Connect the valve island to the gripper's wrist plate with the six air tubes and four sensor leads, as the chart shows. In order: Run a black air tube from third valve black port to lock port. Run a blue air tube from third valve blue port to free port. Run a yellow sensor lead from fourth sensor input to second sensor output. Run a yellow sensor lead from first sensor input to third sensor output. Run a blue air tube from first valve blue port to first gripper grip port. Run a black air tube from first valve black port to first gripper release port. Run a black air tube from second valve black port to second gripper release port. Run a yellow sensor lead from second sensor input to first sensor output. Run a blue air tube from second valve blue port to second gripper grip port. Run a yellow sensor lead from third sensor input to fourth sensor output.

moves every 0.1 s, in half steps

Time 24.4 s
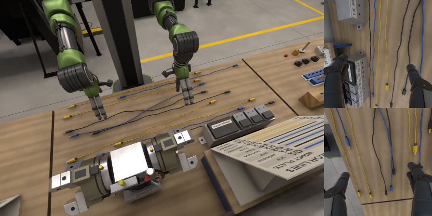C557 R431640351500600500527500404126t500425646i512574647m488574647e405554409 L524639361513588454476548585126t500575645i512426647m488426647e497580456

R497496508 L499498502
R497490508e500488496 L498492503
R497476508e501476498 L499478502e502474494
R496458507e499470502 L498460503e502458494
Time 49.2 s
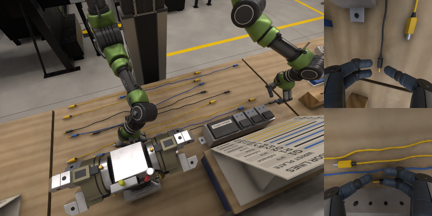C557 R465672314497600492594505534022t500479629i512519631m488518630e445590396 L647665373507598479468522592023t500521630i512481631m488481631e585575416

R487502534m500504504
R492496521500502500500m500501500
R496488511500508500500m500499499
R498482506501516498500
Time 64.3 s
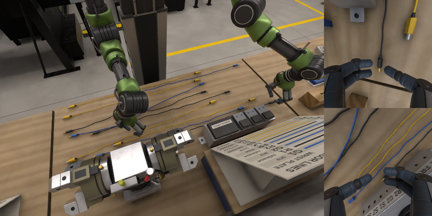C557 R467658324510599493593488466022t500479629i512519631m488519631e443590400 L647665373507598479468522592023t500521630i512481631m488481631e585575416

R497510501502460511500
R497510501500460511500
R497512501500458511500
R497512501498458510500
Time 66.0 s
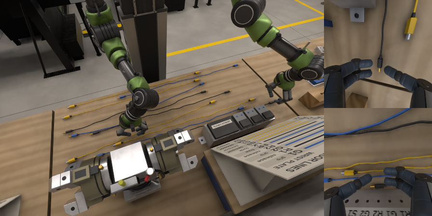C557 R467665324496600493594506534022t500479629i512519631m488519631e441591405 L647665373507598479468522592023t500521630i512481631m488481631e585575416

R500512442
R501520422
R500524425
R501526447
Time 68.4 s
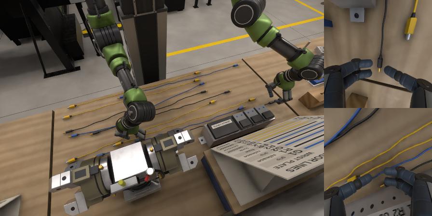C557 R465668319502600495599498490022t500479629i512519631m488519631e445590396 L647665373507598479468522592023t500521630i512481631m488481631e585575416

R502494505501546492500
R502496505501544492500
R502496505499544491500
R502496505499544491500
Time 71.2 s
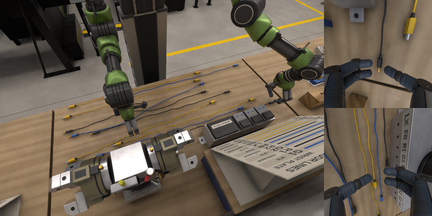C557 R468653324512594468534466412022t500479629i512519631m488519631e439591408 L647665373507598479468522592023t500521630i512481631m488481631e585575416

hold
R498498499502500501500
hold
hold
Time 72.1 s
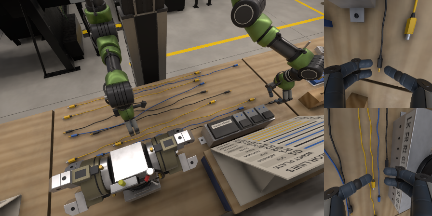C557 R468653324514594469542466416022t500479629i512519631m488519631e439591408 L647665373507598479468522592023t500521630i512481631m488481631e585575416

R496504500502458507500
R496506500504456508500
R496506500507456511500
R496506500508456512500
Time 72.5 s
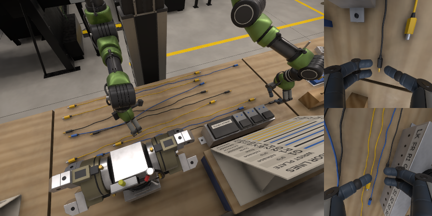C557 R468655324517595475564470430022t500479629i512519631m488519631e440591407 L647665373507598479468522592023t500521630i512481631m488481631e585575416

R498506499510456512500
R498508499510458512500
R498508499510458514500
R498508499510458514500
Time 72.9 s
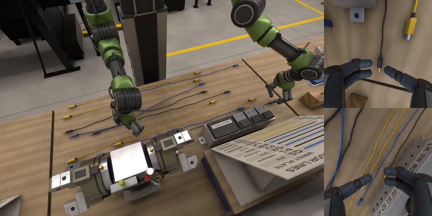C557 R467656324515598485583479448022t500479629i512519631m488519631e441591403 L647665373507598479468522592023t500521630i512481631m488481631e585575416

R497508501510458514500
R498510499506458513500
R497510501504456512500
R497512501502456511500
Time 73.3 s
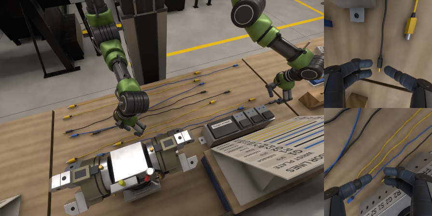C557 R467658324510599493595489471022t500479629i512519631m488519631e443590400 L647665373507598479468522592023t500521630i512481631m488481631e585575416

R497512501500456513500
R497514501500456513500
R497514501498456512500
R497514501498456512500
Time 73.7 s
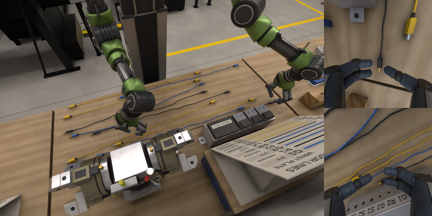C557 R467660324504600495600496497022t500479629i512519631m488519631e443591401 L647665373507598479468522592023t500521630i512481631m488481631e585575416

R497516503498454512500
R497518501497456509500
R497518501497462509500
R497516501495468507500
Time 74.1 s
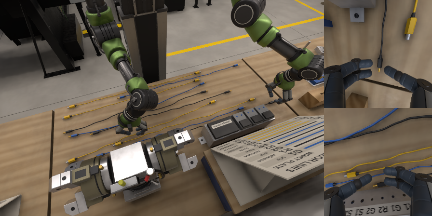C557 R467664324498600494597503524022t500479629i512519631m488519631e442591404 L647665373507598479468522592023t500521630i512481631m488481631e585575416

R497512501496478505500
R499508502497486501500
hold
hold
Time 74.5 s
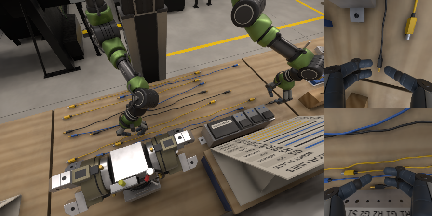C557 R467665324497600493594506534022t500479629i512519631m488519631e441591406 L647665373507598479468522592023t500521630i512481631m488481631e585575416

R497500501500500500500
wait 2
R498504471
R500510442
R501518423
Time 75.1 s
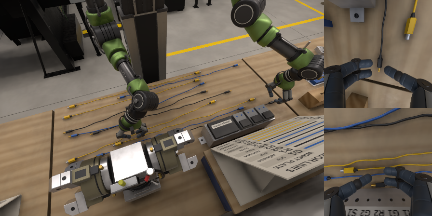C557 R467666319497600493594506534022t500479629i512519631m488519631e443591402 L647665373507598479468522592023t500521630i512481631m488481631e585575416

R500526425
R501526447
R500524470
R499518491
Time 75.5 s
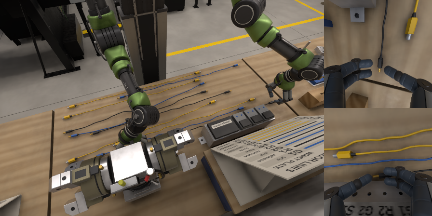C557 R467671309497600493594506534022t500479629i512519631m488519631e448589392 L648665373507598479468522592023t500521630i512481631m488481631e585575416

R497514501
R495508509
R492508516m500501502
R487506529
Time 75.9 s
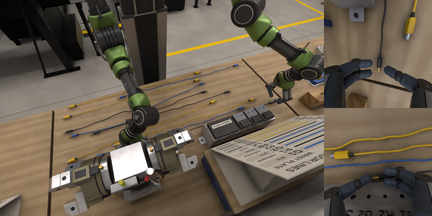C557 R467672309497600492594505534022t500479629i512519631m488518628e448589392 L647665373507598479468522592023t500521630i512481631m488481631e585575416

R483506541m500502503
R480506548m500503504
R481504546
R487498534m500501501
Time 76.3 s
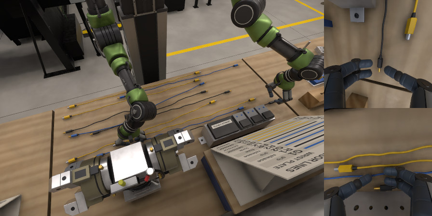C557 R464673316497600493594505534023t500479629i512519631m488519632e444590399 L647665373507598479468522592023t500521630i512481631m488481631e585575416

R492496522500502500500m500500499
R496488511500508500500
R498482506501514498500
R501478503502526494500
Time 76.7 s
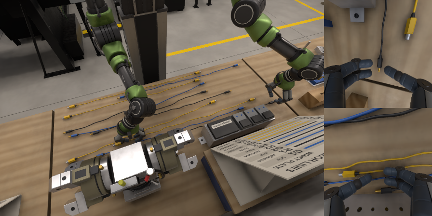C557 R464671319497600493595505530023t500479629i512519631m488519631e443590401 L647665373507598479468522592023t500521630i512481631m488481631e585575416

R501480503505536493500
R503484503505540493500
R503488503503542493500
R503490503503542493500
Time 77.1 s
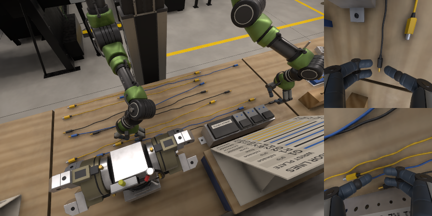C557 R465668319500600495600501508023t500479629i512519631m488519631e444590398 L647665373507598479468522592023t500521630i512481631m488481631e585575416

R503492503503544493500
R503494503501542492500
R503496503501542492500
R502496505501542492500
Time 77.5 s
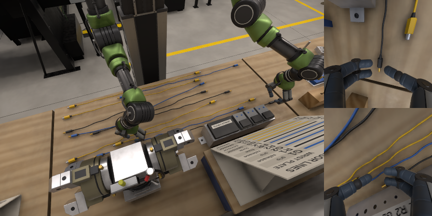C557 R466667319503600495598496482023t500479629i512519631m488519631e445590395 L647665373507598479468522592023t500521630i512481631m488481631e585575416

R503496503501542492500
R501498503499544491500
R503498503499544491500
R502498505497542490500
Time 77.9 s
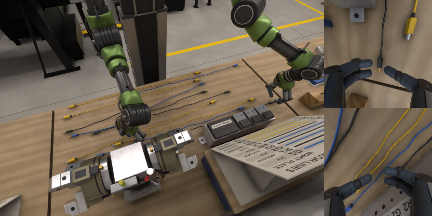C557 R466667320507600493590491457023t500479629i512519631m488519631e445589393 L647665373507598479468522592023t500521630i512481631m488481631e585575416

R502498505497542490500
R502500505496542492500
R503500503496542492500
R503500503496542492500
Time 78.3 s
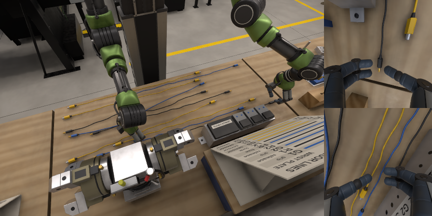C557 R467667320509599489575486435023t500479629i512519631m488519631e445589394 L647665373507598479468522592023t500521630i512481631m488481631e585575416

R503500503496542492500
R502502505496542492500
R503502503494542493500
R503504503494538493500
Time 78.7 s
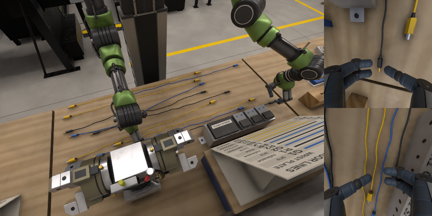C557 R468667321510598484555481419023t500479629i512519631m488519631e444590395 L647665373507598479468522592023t500521630i512481631m488481631e585575416

R503504503495530496500
R501504503497520497500
R499502502499512497500
hold
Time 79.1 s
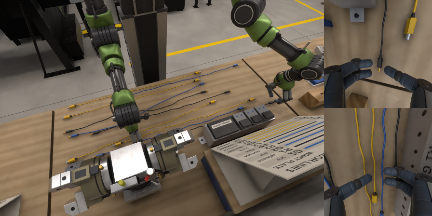C557 R469668321509598480542478412023t500479629i512519631m488519631e443590396 L647665373507598479468522592023t500521630i512481631m488481631e585575416

hold
hold
R496486505496500499500
R495468509493500497500
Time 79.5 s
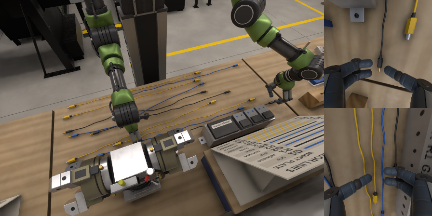C557 R469667321510597479541477412023t500479629i512519631m488519631e443590396 L647665373507598479468522592023t500521630i512481631m488481631e585575416

R493446512489500496500
R492434516485500494500
R492434516484500496500
R493446514486498497500
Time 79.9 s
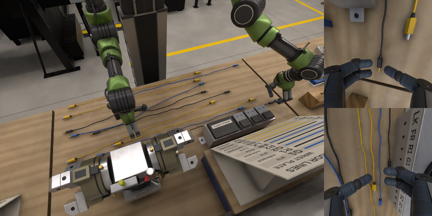C557 R468656323512595471540468414023t500479629i512519631m488519631e440591405 L647665373507598479468522592023t500521630i512481631m488481631e585575416

R495466509
R496486505498500499500
hold
hold
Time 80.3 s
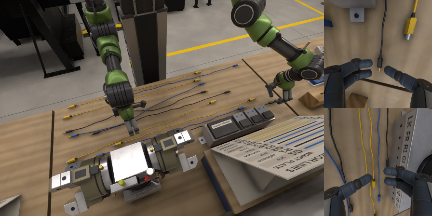C557 R467653324513594469540467415023t500479629i512519631m488519631e439591408 L647665373507598479468522592023t500521630i512481631m488481631e585575416

hold
hold
hold
R497500501500492500500t500492500i500508500m500508500
R498502499502484501500
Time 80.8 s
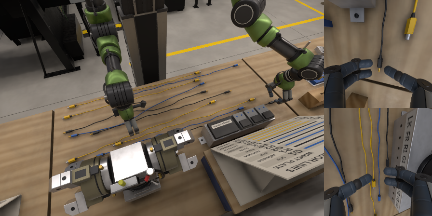C557 R467653324513594469541467415025t500478630i512520631m488521631e439591408 L647665373507598479468522592023t500521630i512481631m488481631e585575416

R497506497501472503500t500494500
R497508497502464505500
R498508495502458507500
R498506495504458508500
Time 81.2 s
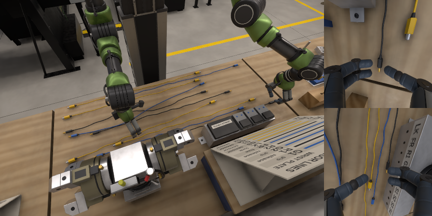C557 R467655323516595474558469425038t500472630i512527631m488527631e440591406 L647665373507598479468522592023t500521630i512481631m488481631e585575416

R498508495507458511500
R498508495510460512500
R500508494510460512500
R500508494512460513500
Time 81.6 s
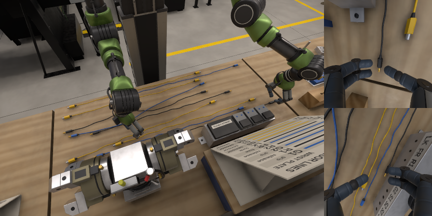C557 R467656322516597483577477441038t500472630i512527631m488527631e441591402 L647665373507598479468522592023t500521630i512481631m488481631e585575416

R500510494510460514500
R499508491510460514500
R498510493506458513500
R499508491504458512500
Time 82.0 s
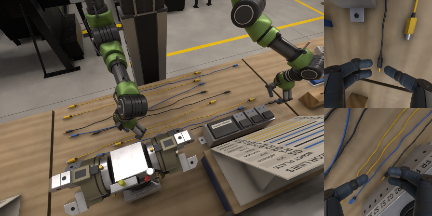C557 R468658321510599492591487461038t500472630i512527631m488527631e444590397 L647665373507598479468522592023t500521630i512481631m488481631e585575416

R498510493501458513500
R501510492501458513500
R501510492501458513500
R502510490500458513500
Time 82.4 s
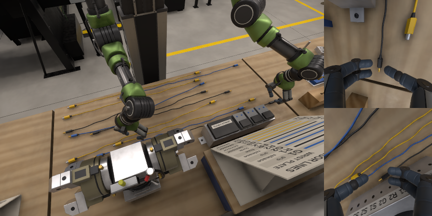C557 R468660319504600496599495486038t500472630i512527631m488527631e445590396 L647665373507598479468522592023t500521630i512481631m488481631e585575416

R502510490498458512500
R500512489498458512500
R502514490498458512500
R500514487496460511500
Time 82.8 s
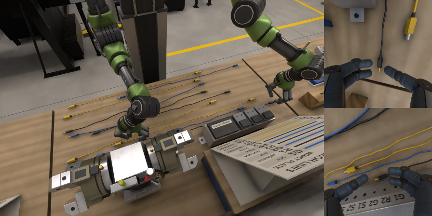C557 R468662317498600495599503512038t500472630i512527631m488527631e446590396 L647665373507598479468522592023t500521630i512481631m488481631e585575416

R502514488496464511500
R502512488495470509500
R502510490496480505500
R501508492497486503500
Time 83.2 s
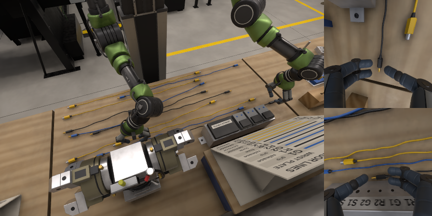C557 R469665315493599492595509530038t500472630i512527631m488527631e446590397 L647665373507598479468522592023t500521630i512481631m488481631e585575416

R500504494
R500502496
hold
hold
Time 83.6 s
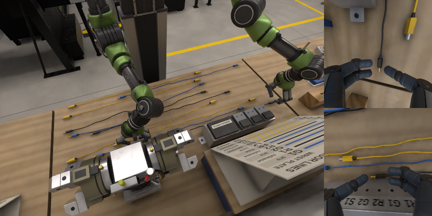C557 R469665314493599491594510533038t500472630i512527631m488527631e446590396 L647665373507598479468522592023t500521630i512481631m488481631e585575416

R497500501
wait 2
R502506490499500502500
R506512479499500504500
R508516473498500506500
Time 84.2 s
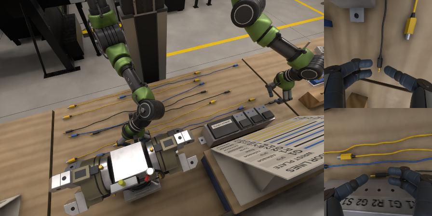C557 R470667311491599491594511533038t500472630i512527631m488527631e447589394 L647665373507598479468522592023t500521630i512481631m488481631e585575416

R506516477498500506500
R504518484
R503518493
R498518499
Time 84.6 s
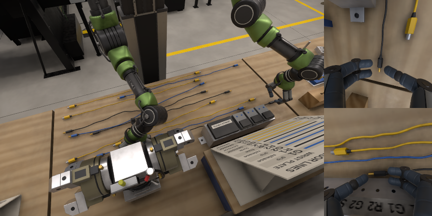C557 R471670309489599490593514533038t500472630i512527631m488527631e450588390 L648665373507598479468522592023t500521630i512481631m488481631e584575416

R497516501
R497514501
R497512501
R497510501
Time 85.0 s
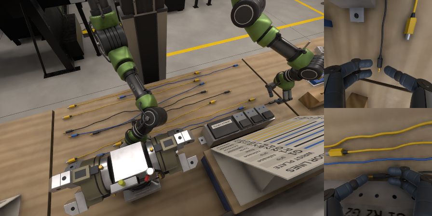C557 R471673308489599490593514533038t500472630i512527631m488527631e451588389 L647665373507598479468522592023t500521630i512481631m488481631e584575416

hold
hold
hold
R497502503
R495502507
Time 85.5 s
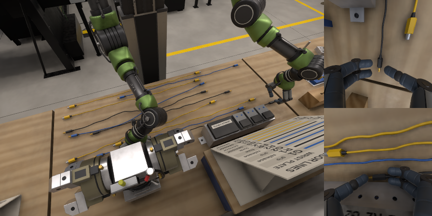C557 R471673309489599490593514533037t500472630i512527630m488527631e451588389 L647665373507598479468522592023t500521630i512481631m488481631e584575416

R493500514
R490500520
R490500526
R489500530
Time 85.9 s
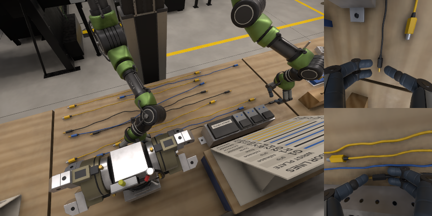C557 R469673312489599490593514533037t500472630i512527630m488527631e450589391 L647665373507598479468522592023t500521630i512481631m488481631e585575416

R485500535
R485500535
R486500533
R487500529
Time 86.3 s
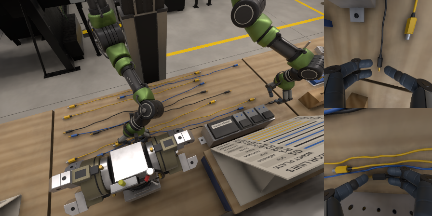C557 R467673318489599490593514533037t500472630i512527630m488527631e446590397 L647665373507598479468522592023t500521630i512481631m488481631e585575416

R489500524
R494500517
R497498509
R497494503
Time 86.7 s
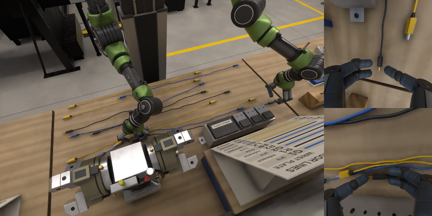C557 R466673320489599490593514533038t500472630i512527631m488527631e445590400 L647665373507598479468522592023t500521630i512481631m488481631e585575416

R498490499
R498484499
R500480500501506498500
R500476500501514496500t500504500i500496500m500495500
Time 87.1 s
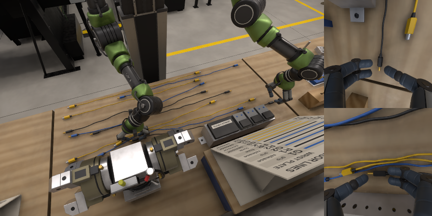C557 R466671320489599490594513531038t500472630i512527631m488527631e444590400 L647665373507598479468522592023t500521630i512481631m488481631e585575416

R500478500503526493500t500505500i500495500
R502480501503536491500t500505500i500495500m500495500
R502484501504542489500t500505500i500495500m500495500
R502488501505544487500t500503499i500498499m500498499
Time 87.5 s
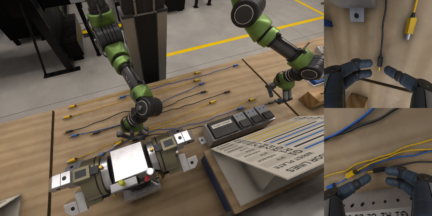C557 R467667320494600494599507511025t500478630i512521631m488521631e445590398 L647665373507598479468522592023t500521630i512481631m488481631e585575416

R499490502505544487500t500508496i500494497m500494497
R499490502503544486500t500503499i500498499m500498499
R501492503500544487500t500506497i500495498m500495498
R501494503500544487500t500497502i500501501m500501501
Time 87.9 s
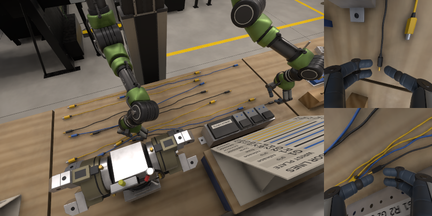C557 R468666320500600496599499484016t500484627i512517629m488517629e446590395 L647665373507598479468522592023t500521630i512481631m488481631e585575416

R501496503500544487500
R501496503499544487500i500502502m500502502
R502496501499544487500
R501496503496542488500
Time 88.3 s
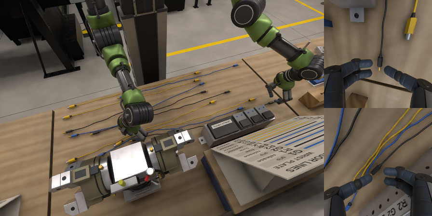C557 R469666320507600494590491458022t500480629i512519631m488519631e446589393 L647665373507598479468522592023t500521630i512481631m488481631e585575416

R501498503496542488500
R501498503496542488500
R501498503494544487500
R501500503493542489500
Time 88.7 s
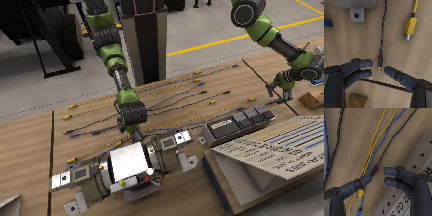C557 R469665320512599488575483436022t500480629i512519631m488519631e445590394 L647665373507598479468522592023t500521630i512481631m488481631e585575416

R501502503495538490500
R501502503495530492500
R499502502496522494500
R499502502497512497500
